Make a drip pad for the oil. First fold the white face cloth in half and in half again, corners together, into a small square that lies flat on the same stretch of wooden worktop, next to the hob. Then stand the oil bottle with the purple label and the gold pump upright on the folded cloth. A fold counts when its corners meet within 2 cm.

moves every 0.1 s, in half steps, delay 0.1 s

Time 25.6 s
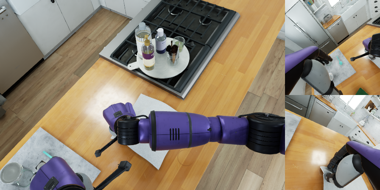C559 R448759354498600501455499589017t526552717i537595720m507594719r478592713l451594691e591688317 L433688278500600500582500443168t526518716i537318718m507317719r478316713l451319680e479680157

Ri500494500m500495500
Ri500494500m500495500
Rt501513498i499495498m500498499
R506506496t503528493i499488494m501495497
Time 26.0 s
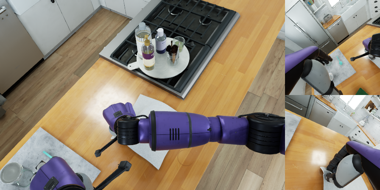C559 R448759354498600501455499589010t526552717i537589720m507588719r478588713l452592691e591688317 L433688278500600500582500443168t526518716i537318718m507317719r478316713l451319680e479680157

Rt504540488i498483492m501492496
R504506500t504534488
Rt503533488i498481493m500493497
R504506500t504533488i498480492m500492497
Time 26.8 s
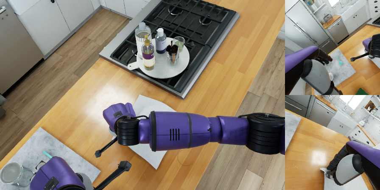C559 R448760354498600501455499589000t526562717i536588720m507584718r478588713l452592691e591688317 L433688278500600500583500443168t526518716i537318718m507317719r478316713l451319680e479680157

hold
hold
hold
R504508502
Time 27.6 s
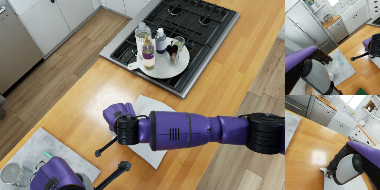C559 R448760354498600500455499589000t526563717i536588720m507585718r478588713l452592691e591688317 L433688278500600500582500443168t526518716i537318718m507317719r478316713l451319680e479680157

hold
R506488498502498500500
R510476498502494502500
R512460494502490504500
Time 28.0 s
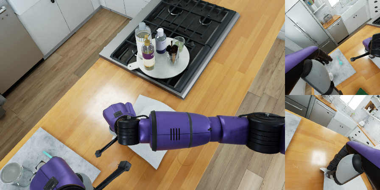C559 R448758354498600501454498589000t526563717i536588720m507585718r478588713l452592691e591688318 L432689278500600500582500443168t526518716i537318718m507317719r478316713l451319680e479680157

R518446491500484504500
R525430483500476506500
R533428479502470508500
R539438477502468508500e552510548
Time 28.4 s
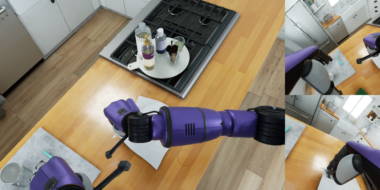C559 R452746351492600504443492581000t526563717i536589720m507585718r478588713l452592691e600693326 L432688278500600500582500443168t526518716i537318718m507317719r478316713l451319680e479680157

R543452474500466508500e554508548
R547466472500466506500
R549478470502464508500
R551490468502464508500
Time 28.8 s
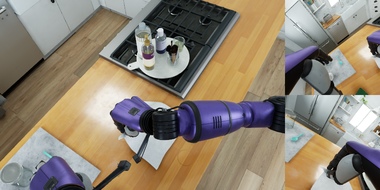C559 R460737345482598507425482564000t527564717i536589720m507585718r478588713l452592691e617698338 L432688278500600500582500443168t526518716i537318718m507317719r478316713l451319680e479680157

R553502466502466508500
R555512466504468510500
R557520464506466510500e577516529
R559526462506466510500e579512527
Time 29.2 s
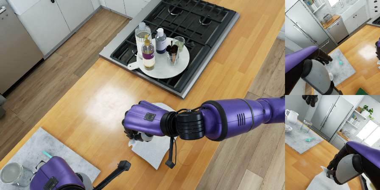C559 R471738338472596508414472542000t527564717i536589720m507585718r478588713l452592691e636704346 L432689278500600500582500443168t526518716i537318718m507317719r478316713l451319680e479680157

R559530464506468510500e577512523
R553534466504472510500e567510518
R545534472504476508500 L502498498
R535526479502480506500
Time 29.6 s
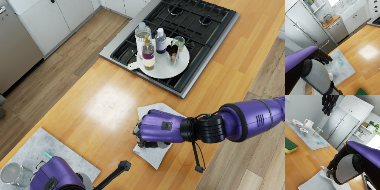C559 R481744331462592508410462520000t528564717i536590720m507584718r478588713l452592691e656708352 L433688278500600500582500443168t526518716i537318718m507317719r478316713l451319680e479680157

R527520483500486504500
R518510489498492502500
hold
hold
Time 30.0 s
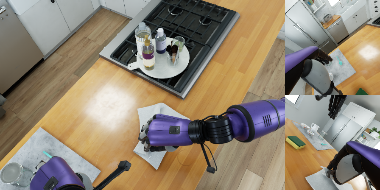C559 R486747328458591506410458512000t528565717i536590720m507584718r478588713l452592691e665709353 L432688278500600500582500443168t526518716i537318718m507317719r478316713l451319680e479680157

R500498498
R500498498500500498500
R502498498
hold
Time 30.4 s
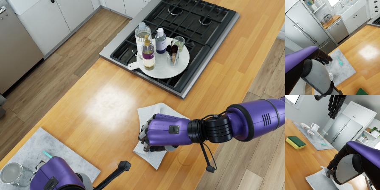C559 R486747328459591505410459512000t528565717i536590720m507584718r478588713l452592691e665708354 L432688278500600500583500443168t526518716i537318718m507317719r478316713l451319680e479680157

R508508492
R514520486
R519528479500500498500
R519530477
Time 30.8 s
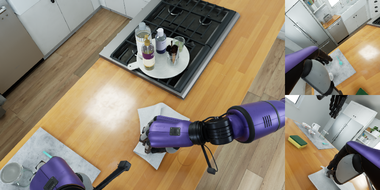C559 R487750326460591505409459512000t528565717i536590720m507584718r478588713l452592691e666709353 L432688278500600500582500443168t526518716i537318718m507317719r478316713l451319680e479680157

R517526481
R514522486
R510510492t502526490i499485494m500500498r500505500l500505500
R508502494t500506497i501505499m500515500r499516500l500509500
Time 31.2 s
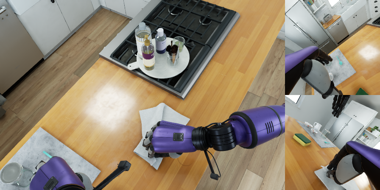C559 R490755323460591505409460512000t528564717i536590720m507584718r478588713l452592691e669713351 L432688278500600500582500443168t526518716i537318718m507317719r478316713l451319680e479680157

R506494498t499489500i501519500m500526502r499527502l500522500
R506494498t499483502i500522499m500520501r500519500l500515500
Rt499481503i500520499m500516501r501511499l501512500
R506496498t499492501i500508499m500507500l500508500
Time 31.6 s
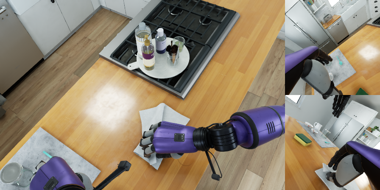C559 R491755323460591505409460512030t527553717i537610720m507609719r478613714l452612691e670713351 L432688278500600500582500443168t526518716i537318718m507317719r478316713l451319680e479680157

R508484498t500499500i500501500
R512468498
R516450499500498498500e485468523
R520438503500496496500
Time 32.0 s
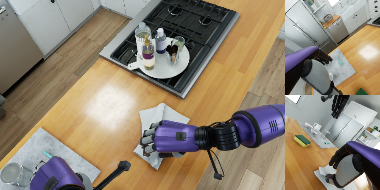C559 R493751323460591505409459512039t526549718i537614719m507614719r478615713l452619691e671712352 L432688278500600500582500443168t526518716i537318718m507317719r478316713l451319680e479680157

R511438530502490488500e471454529
R496446556501480482500e453456524
R479462577501474476500e435440530
R471476585501472476500e421424533
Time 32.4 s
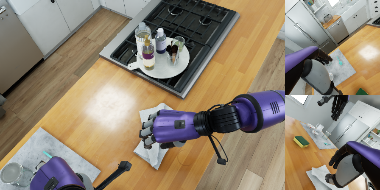C559 R494740331468595504405468502039t526549718i537614719m507614719r478615713l452619691e668704357 L432688278500600500583500444168t526518716i537318718m507317719r478316713l451319680e479680157

R469482589501474478500
R469482591501476480500
R469490589501478482500
R469502589501480484500
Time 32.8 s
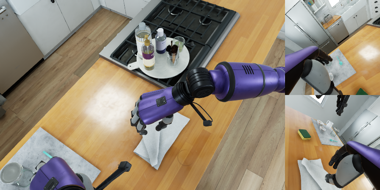C559 R488738349487599500403487480039t526549718i537614719m507614719r478615713l452619691e653687364 L432688278500600500583500444168t526518716i537318718m507317719r478316713l451319680e479681157

R471518585504484486500
R475530583506488490500
R482540573506492494500
R490542558506496498500
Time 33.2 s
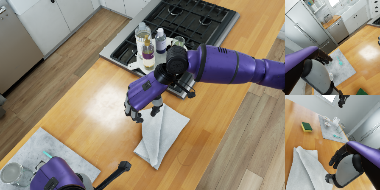C559 R483743367500600498406499465039t526549718i537614719m507614719r478615713l452619691e634679361 L432689278500600500583500444168t526518716i537318718m507317719r478316713l451319680e479681157

R493540540508500500500
R497532526
R500520514
R502508506
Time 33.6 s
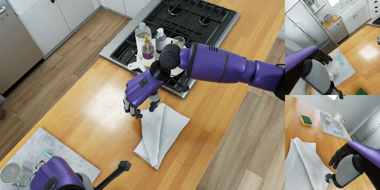C559 R481751376502600499407501463039t526549718i537614719m507614719r478615713l452619691e625677356 L432689278500600500583500443168t526518716i537318718m507317719r478316713l451319680e479680157

hold
hold
hold
R506508496500498500500
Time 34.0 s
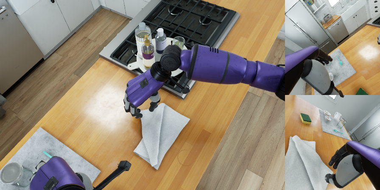C559 R481752376501600501407501464039t526549718i537614719m507614719r478615713l452619691e627678357 L432688278500600500582500443168t526518716i537318718m507317719r478316713l451319680e479680157

R512524492500496502500
R516530489500496502500
R514526492500496502500
R510516496
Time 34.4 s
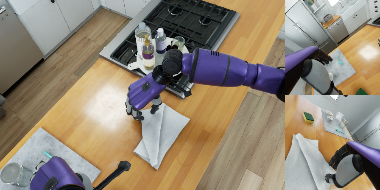C559 R483757375500600501408500462039t526549718i537614719m507614719r478615713l452619691e628681357 L432689278500600500582500443168t526518716i537318718m507317719r478316713l451319680e479680157

R506508496
R502500498
R502500500
R502504500
